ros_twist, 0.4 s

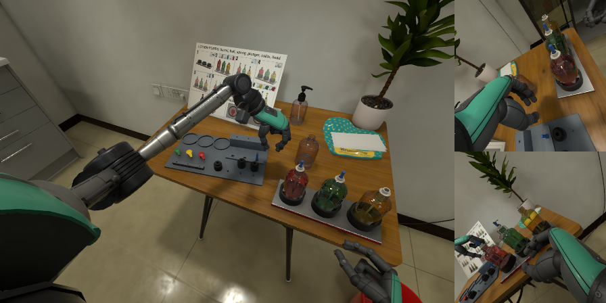R 376 -101 818, 53 84 -14, 84 -54 0, 15, tips 15 32 124, 23 61 125, 6 62 125, -10 40 66, -22 39 60. L 581 137 871, 1 -2 -100, -36 93 -2, 18, tips 15 -30 125, 24 -63 126, 6 -64 125, -10 -40 66, -21 -39 60. Base. Head 27 39. Camera 128 39 1303, 61 35 -71, 45 -89 -5

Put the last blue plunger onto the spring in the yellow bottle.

right_twist: {linear: {x: 0.000, y: 0.000, z: 0.000}, angular: {x: 0.00, y: 0.00, z: 0.00}}
right_gripper: {position: 0.015}
right_thumb: {thumb_x: 0.000, thumb_y: 0.000, thumb_z: 0.000}
right_index: {index_x: 0.000, index_y: 0.000, index_z: 0.000}
right_middle: {middle_x: 0.000, middle_y: 0.000, middle_z: 0.000}
right_ring: {ring_x: 0.000, ring_y: 0.000, ring_z: 0.000}
right_little: {little_x: 0.000, little_y: 0.000, little_z: 0.000}
left_twist: {linear: {x: 0.041, y: 0.110, z: -0.091}, angular: {x: 0.01, y: 0.01, z: 0.00}}
left_gripper: {position: 0.019}
left_thumb: {thumb_x: 0.000, thumb_y: 0.000, thumb_z: 0.000}
left_index: {index_x: 0.000, index_y: 0.000, index_z: 0.000}
left_middle: {middle_x: 0.000, middle_y: 0.000, middle_z: 0.000}
left_ring: {ring_x: 0.000, ring_y: 0.000, ring_z: 0.000}
left_little: {little_x: 0.000, little_y: 0.000, little_z: 0.000}
cmd_vel: {linear: {x: 0.000, y: 0.000}, angular: {z: 0.000}}
head: {pan: 0.00, tilt: 0.00}
